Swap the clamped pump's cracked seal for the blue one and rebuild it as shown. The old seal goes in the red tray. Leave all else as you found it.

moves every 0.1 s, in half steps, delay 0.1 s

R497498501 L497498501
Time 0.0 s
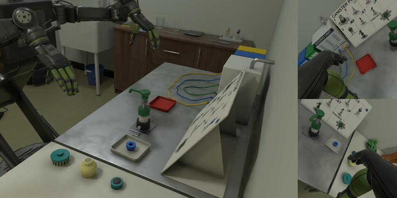C527 R434590438500600500589500455096t515488623i521606624m504606625r487607622l472604602e350571414 L499577527500600500411500545096t515512623i521394624m504394625r487393622l472396602e463557608

B504499500
B513496500
B526493500
B537490500
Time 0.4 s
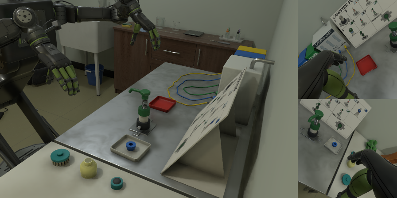C527 R437589435500600500589500455096t515488623i521606624m504606625r487607622l472604602e355571410 L502576524500600500411500545096t515512623i521394624m504394625r487393622l472396602e467557604

B544488500
B548488500
B548488500
B543489501
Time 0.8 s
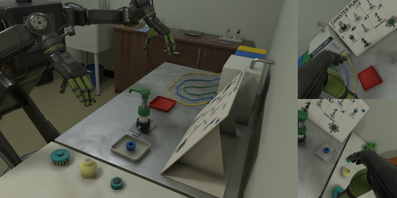C527 R455590420500600500589501455096t515488623i521606624m504606625r487607622l472604602e370571396 L519577508499600500411499545096t515512623i521394624m504394625r487393622l472396602e483557590

L494494506 B535490501
B525493500
B512497500
hold
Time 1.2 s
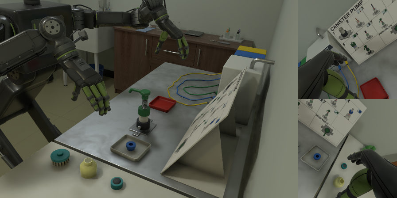C527 R463591411500600500589501455096t515488623i521606624m504606625r487607622l472604602e379570388 L528577500499600501411499545096t515512623i521394624m504394625r487393622l472396602e492557583

hold
hold
hold
hold
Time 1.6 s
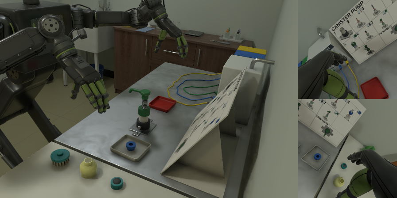C527 R462590413500600500589500455096t515488623i521606624m504606625r487607622l472604602e379571388 L527576502500600500411500545096t515512623i521394624m504394625r487393622l472396602e492557583

hold
hold
hold
hold
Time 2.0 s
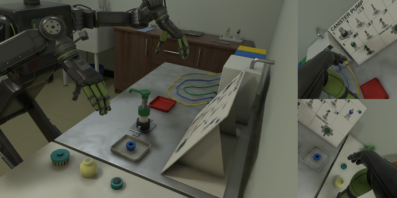C527 R463590413500600500589500455096t515488623i521606624m504606625r487607622l472604602e379571388 L527577501500600500411500545096t515512623i521394624m504394625r487393622l472396602e492557582

hold
hold
Ri501500500r500487501l500497502
Ri502500500m501500500r500460494l502476507
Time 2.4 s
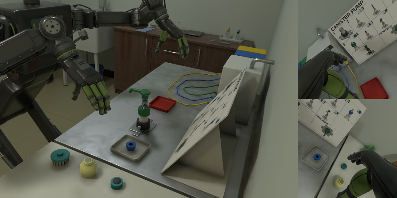C527 R463590412500600500589500455096t515488623i521606624m504606625r487604622l472604603e379571388 L527577501500600500411500545096t515512623i521394624m504394625r487393622l472396602e492557582

Ri502500500m502500500r502439468l506444494
Rm502500500r503450451l507440465
Rr502477453l504463454
Rr501496475l501492467
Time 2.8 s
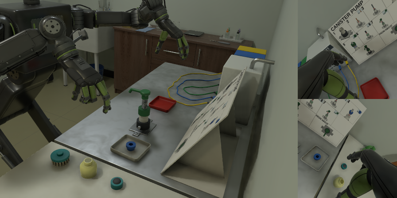C527 R463590413500600500589500455096t515488623i523606624m506606625r490540575l479538575e379571388 L527576501500600500411500545096t515512623i521394624m504394625r487393622l472396602e492557582

Rr500500491l500501486
Rt500502501i501497501m500498500l501501494
R505498510500496500500t500512501i500485501m500488500l501500497
R514498520500490500500t500511501
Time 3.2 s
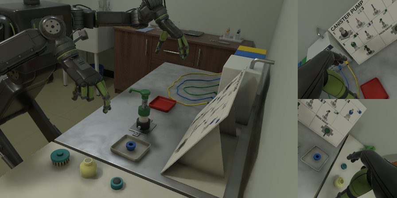C527 R463590413500600500590500456094t515492624i524600626m506602625r490540566l479539560e380571388 L527576501500600500411500545096t515512623i521394624m504394625r487393622l472396602e492557582

R525500532500484500500t500513501i500489500m500488500
R533500545500480500500t500512500m500488500
R541500554500476500500t500505500i500496500m500494500
R544500557500474500500t500504500i500496500m500495500
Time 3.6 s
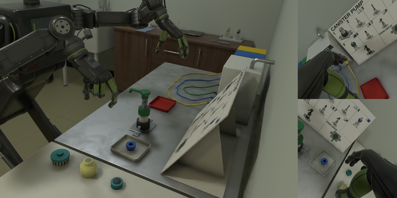C527 R471591422499600500595501470066t515507625i524589626m506587625r490540566l479539560e388572390 L527577501500600500411500545096t515512623i521394624m504394625r487393622l472396602e492557582

R546500558501472498500t500503500i500496500m500497500
R546500556501472498500t500506500i500499500r500500499
R545502554500472500500t500499500
R546500552501472498500t500505500i500496500m500496500
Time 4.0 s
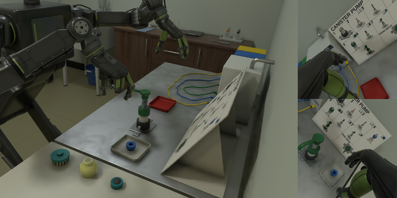C527 R482591434499600500600501491060t515510625i523586626m506584625r490540566l479539560e400572395 L527577501500600500411500545096t515512623i521394624m504394625r487393622l472396602e492557582

R547500554501472498500t500499500i500499500m501500500
R546498558501472498500m500501500
R546498558501472498500m500502500
R546500556500474500500
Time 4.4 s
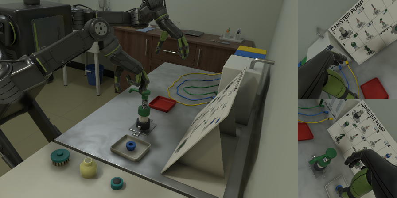C527 R493591446499600500599500512060t515510625i523584626m506584625r490540566l479539560e411572402 L527577501500600500411500545096t515512623i521394624m504394625r487393622l472396602e492557582

R543500553498474499500
R538498549501476498500
R529500540501480498500
R521500531501484498500e526506528
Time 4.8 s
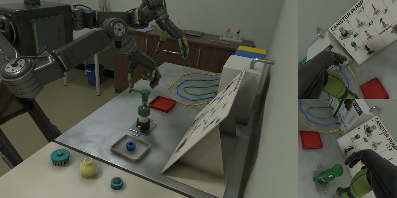C527 R502592458499600500595501532060t515509625i523584626m506584625r490540566l479539560e420571409 L528577502500600500411500545096t515512623i521394624m504394625r487393622l472396602e492557583

R511498518501490498500
R502498505
hold
hold
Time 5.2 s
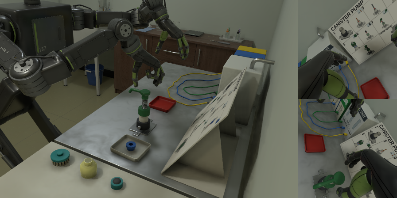C527 R504592459500600500594500535060t515509625i523584626m506584625r490540566l479539560e422572412 L527577502500600500411500545096t515512623i521394624m504394625r487393622l472396602e492557583

hold
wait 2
R494496498
hold
hold
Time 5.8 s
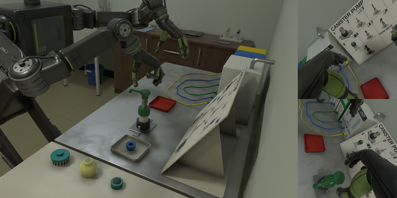C527 R503592459500600500594500534060t515509625i523584626m506584625r490540566l479539560e422572411 L527577502500600500411500545096t515512623i521394624m504394625r487393622l472396602e492557583

hold
R497502501t500504500i500496500m500495500
R497508501
R497518501t500504500i500496500
R497524501t500508499i500497499m500497499l500500499
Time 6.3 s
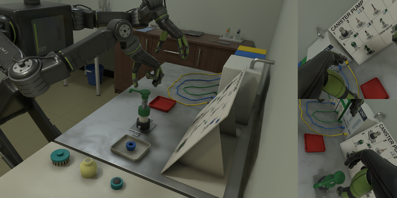C527 R504594459500600500594500534052t515513625i523581626m506580625r490540566l479539560e422573411 L527577502500600500411500545096t515512623i521394624m504394625r487393622l472396602e492557583

R497526501t500501500i500499500m500499500l500499500
R497526501l500500501
R497520501m500501500r500500501l500500501
R497512501t500499500
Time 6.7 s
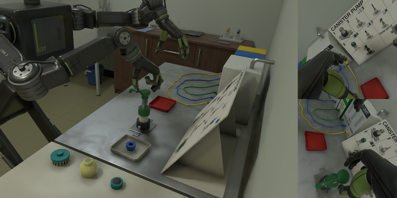C527 R504599460500600500594500534050t515515625i523580625m506579625r490540566l479539560e421576411 L527577502500600500411500545096t515512623i521394624m504394625r487393622l472396602e492557583

R498504499
hold
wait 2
Rt500505500i500495500m500495500
hold
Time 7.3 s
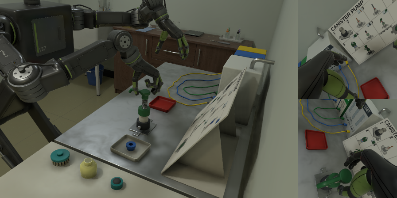C527 R504601460500600500594500534050t515514625i523579626m506579625r490540566l478539560e421576411 L527577502500600500411500545096t515512623i521394624m504394625r487393622l472396602e492557583

Rt500505500i500495500
Rt500504500i500494500m500496500
Rt500504500i500494500m500496500
Rt500504500i500494500m500496500
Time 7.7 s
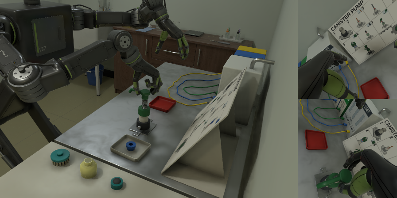C527 R504601460500600500594500534037t515520625i523572626m506573625r490540566l478539560e421576411 L527577502500600500411500545096t515512623i521394624m504394625r487393622l472396602e492557583

Rt500505500i500494500m500496501
Rt500500499i500499500m500496501
Rt500502499i500498499m500500499
Rt501519495i499490497m500493497r500501498l501500498
Rt503535489i498483495m500486494r500500497l501500497
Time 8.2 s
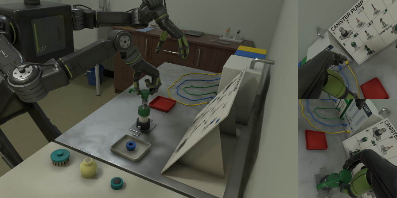C527 R504601460500600500594500534034t515521624i524569626m506570625r490540566l478539560e421576411 L527577502500600500411500545096t515512623i521394624m504394625r487393622l472396602e492557583

Rt504540485i497480494m499483493r500500497
Ri497480493m499482493r500500497l501500497
Rt505539484i497479493m499481492r500500497
Ri497478492m500480492r500500497l501500498
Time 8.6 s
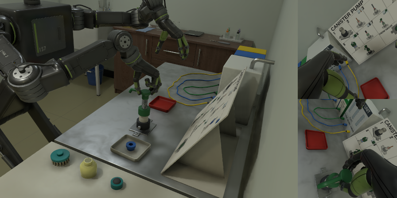C527 R504601460500600500594500534029t515524624i524568625m505569625r490540562l479539556e421576411 L527577502500600500411500545096t515512623i521394624m504394625r487393622l472396602e492557583

Rt505540483r500500497l500500498
Rt505541482i497477492l500500498
Rm500480491r500501497l500500498
Rt505542481m500479491l500501498
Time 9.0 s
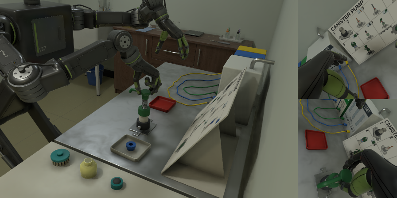C527 R504601460500600500594500534029t515524624i523568625m506569625r490540559l479539553e421576411 L527577502500600500411500545096t515512623i521394624m504394625r487393622l472396602e492557583

R497496501
R497494501
R496492501m498479491r499501499l500501499
R496490499
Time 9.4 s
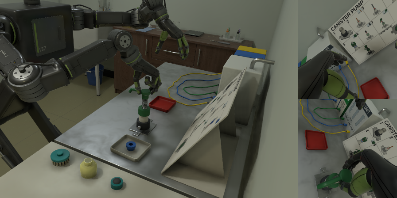C527 R504600460500600500594500534029t515524624i524568625m507569625r490541557l479540552e421576411 L527577502500600500411500545096t515512623i521394624m504394625r487393622l472396602e492557583

R498490499
R498490499r500502499l500501499
R497490501
R496492499
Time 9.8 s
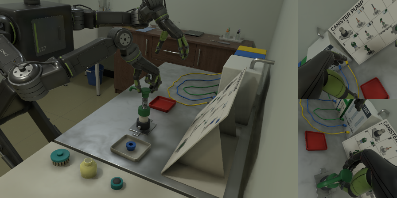C527 R504598460500600500594500534029t516525624i523568625m505569625r490543556l478542551e421575411 L527577502500600500411500545096t515512623i521394624m504394625r487393622l472396602e492557583

R496492499
R498492499
R498494499
R496496499
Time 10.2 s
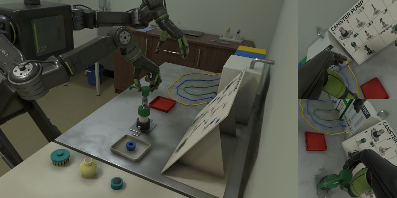C527 R504597460500600500594500534029t516525624i523568625m505569625r490543556l478542551e421574411 L527577502500600500411500545096t515512623i521394624m504394625r487393622l472396602e492557583

R496496499
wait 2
R498494499
R498492499
R496488501
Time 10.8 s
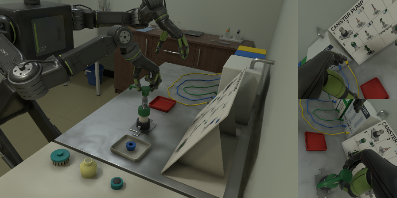C527 R504597460500600500594500534029t516525624i523568625m505569625r490543556l478542551e421574411 L527577502500600500411500545096t515512623i521394624m504394625r487393622l472396602e492557583

R496484501
R496482499t504542481i497476491
R498482499
R498484499
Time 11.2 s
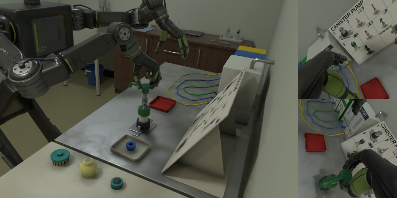C527 R503593460500600500594500534029t515525624i523568625m505569625r490543556l478542551e422572411 L527577502500600500411500545096t515512623i521394624m504394625r487393622l472396602e492557583

R498486499
R498484499
R496482499
hold
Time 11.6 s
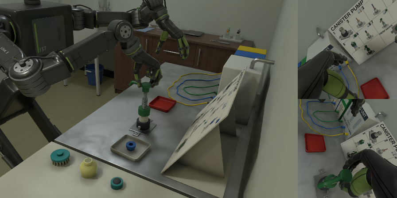C527 R504593460499600500594501534029t515524624i523568625m505569625r490543556l478542551e422571411 L528577501499600500411499545096t515512623i521394624m504394625r487393622l472396602e492557583

hold
hold
hold
R498494499
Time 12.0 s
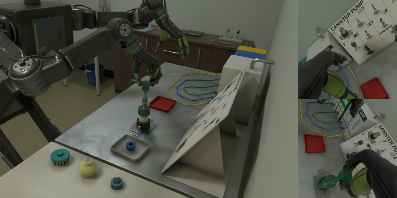C527 R503591460500600500594500534029t515524624i523568625m505569625r490543556l478542551e422571411 L527576502500600500411500545096t515512623i521394624m504394625r487393622l472396602e492557583

R498494499
R498494499
R498492499
R496492499
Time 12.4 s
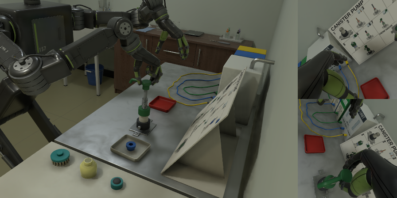C527 R504590460500600500594500534029t515524624i523568625m505569625r490543556l478542551e423570412 L528577502500600500411500545096t515512623i521394624m504394625r487393622l472396602e492557583

R496494499
R496494499t503542481
R498494499
R496494499
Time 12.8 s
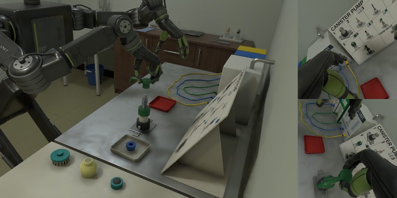C527 R504589460500600500594500534029t514524624i523568625m505569625r490543556l478542551e423569412 L527577502500600500411500545096t515512623i521394624m504394625r487393622l472396602e492557583

R496494499
hold
hold
hold
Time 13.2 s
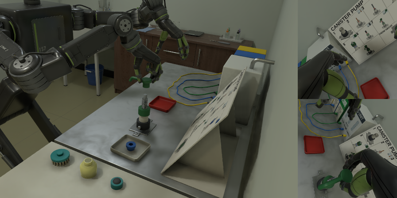C527 R504588459500600500594500534029t513525624i523567625m505569625r490543556l478542551e423569412 L527577502500600500411500545096t515512623i521394624m504394625r487393622l472396602e492557583

hold
Li501500500r500508501l500501501
Li502500500m501500500r500538496l502520507
Lm502500500r502563471l505552498
Li502500500r502553450l507562471
Lr502526452l505541452
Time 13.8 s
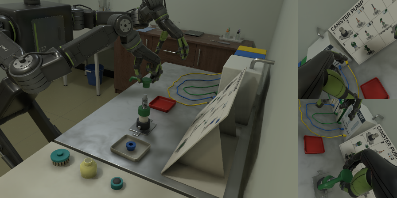C527 R504588460500600500594500534029t513525624i523567625m505569625r490543556l478542551e423569412 L527577502500600500411500545096t515512623i523395624m506394625r489456594l477449599e492557583

Lr501504473l502513464
Ll500500483
hold
R489498496500502500500t505535486i498481494m500482493 L495498496t500489501i500515501m500512500r500500499l501499497
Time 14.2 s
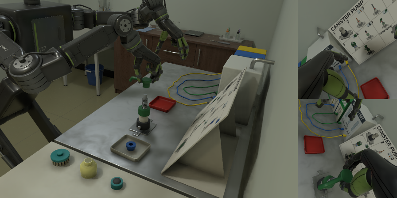C527 R504588460500600500594500534029t513525624i523567625m505569625r490543556l478542551e423569412 L527577502500600500411500545096t515512623i524395624m506394625r490460567l478462561e492557583

R478496490500504500500t504530489i499483495m500485494 L491500489500504500500t500488501
R464496483500508500500t504526492i499485496m501487495 L486502480500506500500t500486501i500512500m500512500
R448496478500510500500t502524493i499486496m501488496 L482504473500508500500t500488500i500511500m500512500
R438496472500512500500t502522494i498488497 L479506468500510500500t500487500i500512500m500512500
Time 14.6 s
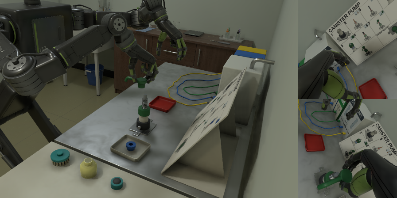C527 R496588457500600500596500529030t514524624i524567626m506569625r490543556l478542551e418570407 L525577498499600500413499549071t515496625i524412625m506409625r490460566l479461560e492558580

R432494470500514500500t502521494i498489497m499489496e457512466 L478510465500512500500t500488500i500511500m500512500
R430492469500516500500i498490497m499490496 L479510463500512500500t500496500i500505500m500505500
R432494470499516502500t502520495 L480508461500512500500t500497500i500502500m500505500
R431496472501514503500t502519495m500491497 L479508463500510500500t500497500
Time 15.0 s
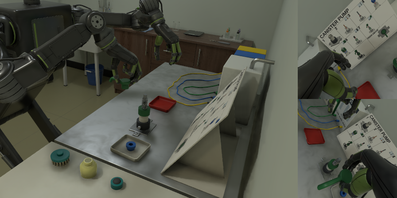C527 R480587449500600500599500516030t514523624i524567625m506569625r490543556l478542551e407572399 L520580489499600501418499557050t515486624i524422626m506421625r490460566l479461560e493559575

R431496474502514501500 L477508462500512500500t500498500i500502500l500500499
R431494472500516500500 L477508462498512499500t500492499i499505499m500504499r500500498l500500498
R432494470499516502500 L477508462498512499500t500499500i500500499m500501500r500500499l500500499
R432494470499514502500t502518496i498491498 L476510464500512500500i500498500r500500501
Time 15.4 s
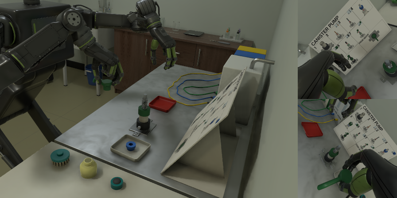C527 R467587444500600500600500506030t514523624i524567625m506569625r490543556l478542551e394571392 L516582481499600500423500564041t515481624i523426625m506424625r490460565l479461559e494560569

R431496472499514502500m500492497 L476510464500510500500r500500501l500500501
R429496471499514502500 L476510464500510500500
R429496471500514500500 L478508465500512500500e501500473
R429496473500514500500 L478506467500512500500e500498475
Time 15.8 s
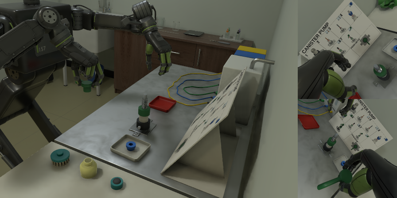C527 R451586437501600500600499495031t515523624i523567626m506569625r490543556l478542551e379569388 L511585473499600501429499570046t515483624i524422625m506423625r490460566l479461560e494561563

R431494474499516502500 L478506467498512499500e500500475
R434494475499516502500 L478512467498510499500
R439496475499514502500 L479514469500510500500
R446496477502510501500 L483518471500510500500
